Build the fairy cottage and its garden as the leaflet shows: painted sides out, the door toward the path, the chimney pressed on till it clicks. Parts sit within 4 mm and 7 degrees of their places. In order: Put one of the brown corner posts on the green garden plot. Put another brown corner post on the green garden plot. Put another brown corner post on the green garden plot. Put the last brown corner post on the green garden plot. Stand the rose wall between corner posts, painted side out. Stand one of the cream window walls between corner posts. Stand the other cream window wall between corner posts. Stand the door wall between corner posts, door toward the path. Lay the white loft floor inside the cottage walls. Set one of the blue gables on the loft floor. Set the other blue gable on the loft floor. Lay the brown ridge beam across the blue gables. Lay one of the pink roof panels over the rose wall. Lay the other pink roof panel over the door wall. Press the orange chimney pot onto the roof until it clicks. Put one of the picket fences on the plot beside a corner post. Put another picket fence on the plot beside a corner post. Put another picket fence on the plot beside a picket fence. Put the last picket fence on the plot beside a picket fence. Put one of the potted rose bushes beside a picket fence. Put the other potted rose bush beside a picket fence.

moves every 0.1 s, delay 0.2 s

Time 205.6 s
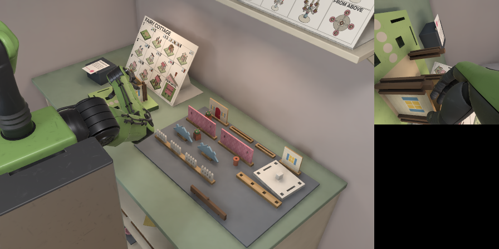C540 R443728594554574540445495583024t515528624i524566626m506566625r490540566e459700487

R500474500502501499500
R500478499502500499500
R500484499
R500492499
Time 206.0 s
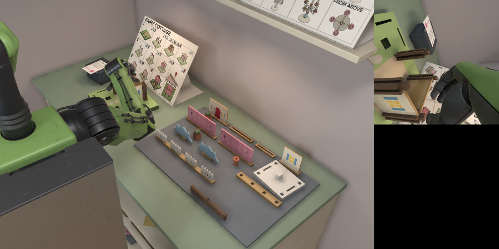C540 R443718594555572542446493584028t515525624i524568626m506568625r490540566e460698489

hold
R500500500500500500500
hold
B498500498
B489500488
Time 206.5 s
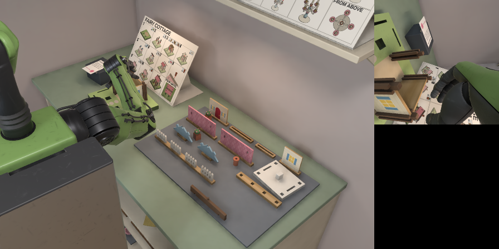C540 R443714593556571542446493584028t515525624i524568626m506568625r490540566e460698489

B474501470
R504498497 B459502453
B452502446
R503497496501500501500 B454502450
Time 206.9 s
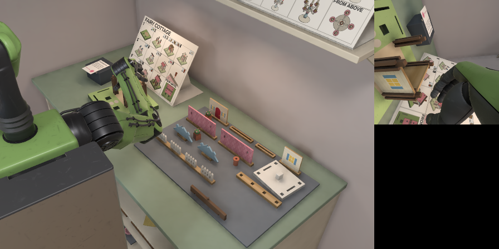C540 R458715587559571539451494587028t515525624i524568626m506568625r490540566e467698484

B464501460
B481501478
R496502504
R497502504
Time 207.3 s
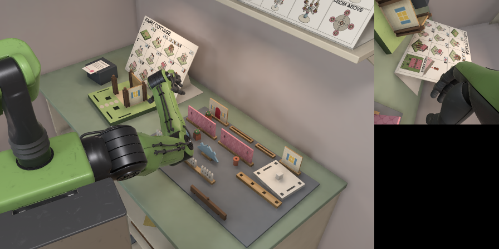C540 R496714563563571531463492593028t515525624i524568626m506568625r490540566e491698460

R498501502
hold
hold
hold
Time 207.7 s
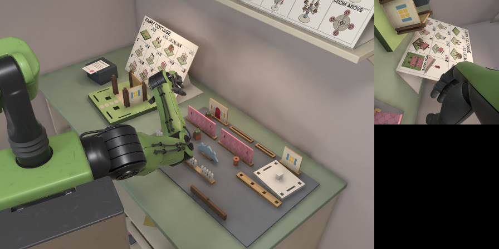C540 R495715564563571531463492593028t515525624i524568626m506568625r490540566e493698458

hold
hold
hold
R500492499501500500500
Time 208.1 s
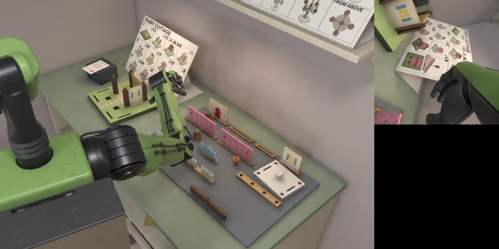C540 R495715564563571531463492593028t515525624i524568626m506568625r490540566e492698458

R501484501502500500500
R507481502505502500500
R517484503507503501500
R531497504510504504500
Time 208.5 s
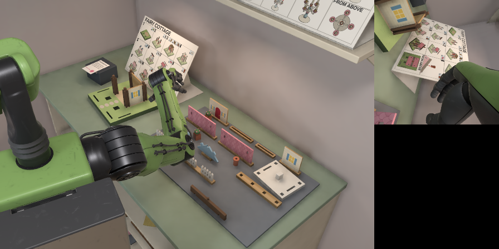C540 R496710564563571532464490593028t515525624i524568626m506568625r490540566e493697459

R541510504512505506500
R546518503512504507500
R545518501511503507500
R543516498510501507500
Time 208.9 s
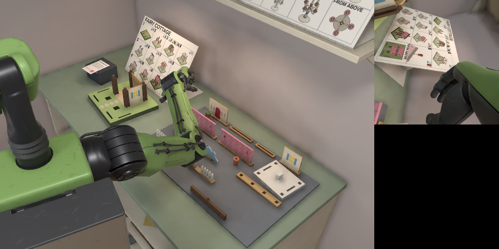C540 R509711566561569539471474592028t515525624i524568626m506568625r490540566e502695455

R542513495510500507500
R541511493509499508500
R540509492508498508500
R538507490507497508500
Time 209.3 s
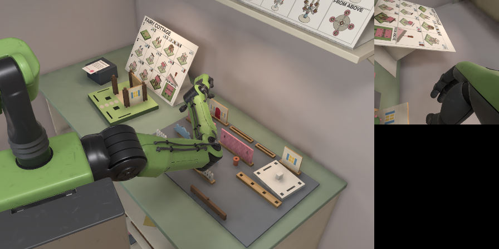C540 R527717565554569548476458587028t515525624i524568626m506568625r490540566e513692449

R536505488506496509500
R533502487505495509500
R531500485504494509500
R529497484503494510500
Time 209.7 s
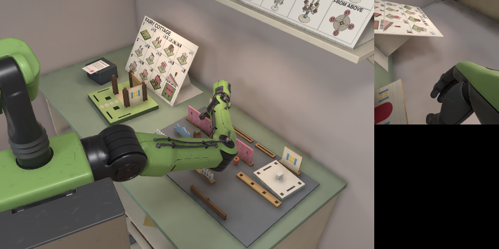C540 R543720561542570557477447582028t515525624i524568626m506568625r490540566e523686443

R528496483502494511500
R526495480500494511500
R525495477498494512500
R523493476497494513500
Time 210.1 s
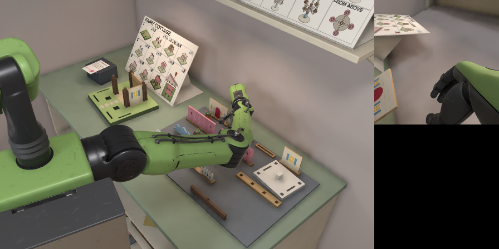C540 R555719555526573563479440577028t515525624i524568626m506568625r490540566e530678439

R521492475496494513500
R519491475494495514500
R517490474492496514500
R516490474491498514500
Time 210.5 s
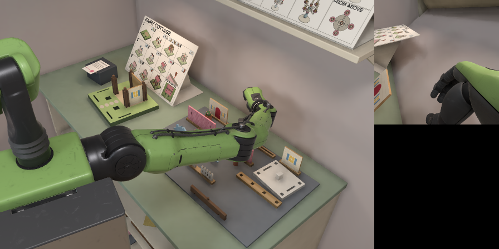C540 R564717544506579561483441579028t515525624i524568626m506568625r490540566e535670437

R516490473490499514500
R514490473490500515500
R513489474489501515500
R513491475488504514500
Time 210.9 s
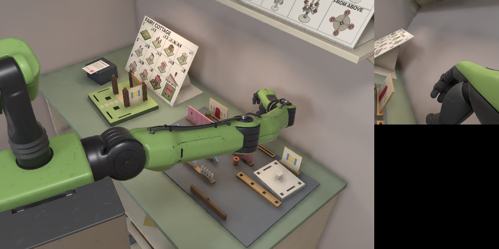C540 R570713533486586550492449586028t515525624i524568626m506568625r490540566e537663436

R514493476488506513500
R514494476488507513500
R514494477489508512500
R516497479490510511500
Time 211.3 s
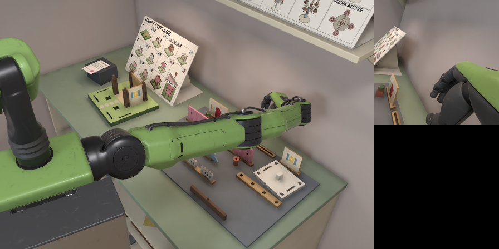C540 R575709522471588536507464593028t515525624i524568626m506568625r490540566e538658436

R518500479490512510500
R519501479490513510500
R519500480491514509500
R518500480492514509500
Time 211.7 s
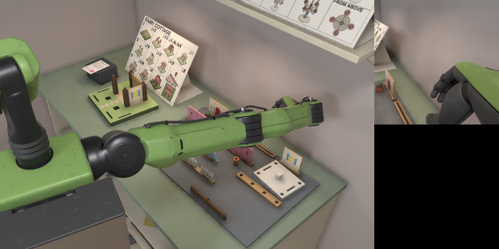C540 R582708512461588529526481595028t515525624i524568626m506568625r490540566e539656436

R518499481492515509500
R518500481492515508500
R517501481493515507500
R517505482494515507500
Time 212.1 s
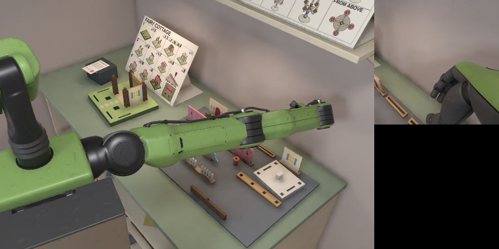C540 R590708504455585527548497588028t515525624i524568626m506568625r490540566e539657434

R515510485495514506500
R510518490497511503500
R504525495499507501500
R500529498500505499500
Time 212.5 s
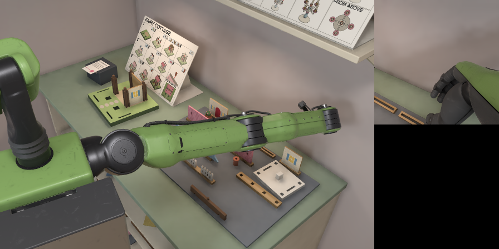C540 R596711497454583530565509576028t515525624i524568626m506568625r490540566e540657432

R499528499500504498500
R499522499
R499516499500502498500
R500508500
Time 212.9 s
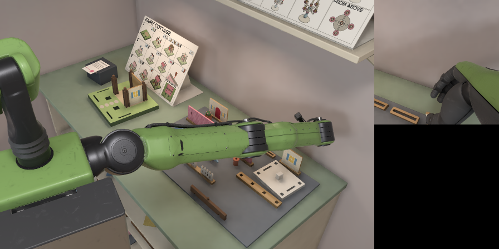C540 R597723496456584533570509571028t515525624i524568626m506568625r490540566e541660429

hold
hold
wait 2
R500504500501500499500
R500508501501500498500
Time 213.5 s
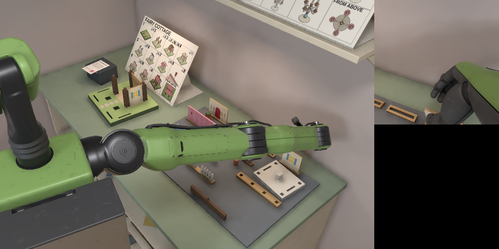C540 R597726496458584533571508570028t515525624i524568626m506568625r490540566e541662428

R499511501501501497500
R499512501
R499513500500502498500
R500511500500502497500
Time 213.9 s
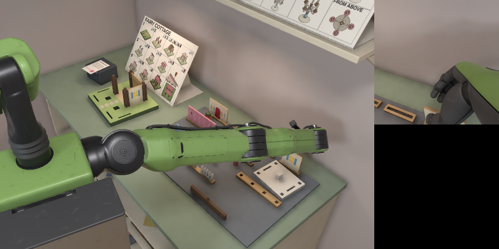C540 R597729496461585535572505569028t515525624i524568626m506568625r490540566e541663427

R499509500501502497500
R499508499
R499506499
hold
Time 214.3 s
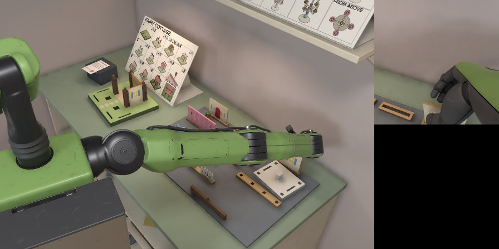C540 R597734497464586536574502568028t515525624i524568626m506568625r490540566e541664426

hold
Rt500504500i500495500m500495500
Rt500505500i500494500
Ri500494500m500494500
Rt500504500i500494500m500494500
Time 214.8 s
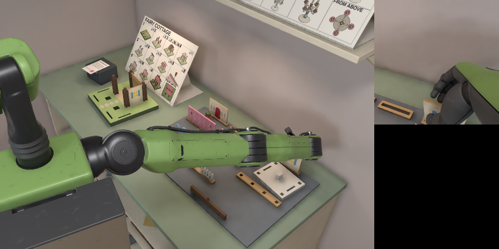C540 R597735496465586537574502567026t515526624i524567626m506567626r490540566e541665425

Rt500503500i500494500m500494500
Rt500504500i500494500m500494500
Rt500504500i500494499m500494499
Rt500504500i500494499m500494499
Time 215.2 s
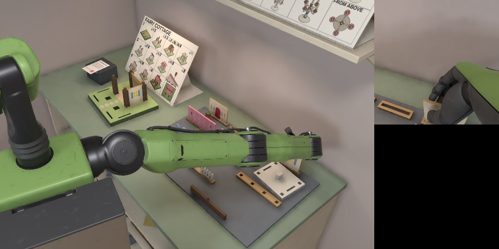C540 R597735496465586537574502567012t515532624i524559626m506559626r490540566e541665425

Rt500504500i500495500m500495500
Rt500503499i499499500m500499500
Rt501510497i499497498m499497498r500500498
Rt502516494i498494497m499494496r500500497
